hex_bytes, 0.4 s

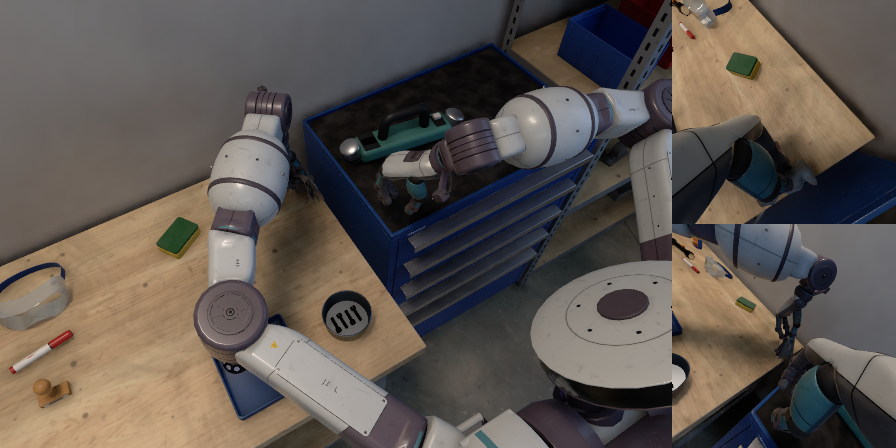R 111 857 659, -1 100 0, -80 -1 59, 31, tips 21 33 153, 30 84 154, 6 84 155. L -133 938 811, 54 79 29, 70 -61 37, 0, tips 21 -46 154, 30 -64 155, 5 -60 154. Camera 1032, -3 82 57, 100 3 0

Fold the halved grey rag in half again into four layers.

7FC7FE800800800801BD28008008008008008008008008008015E076A8007FF801FFF800800800800800800800800800
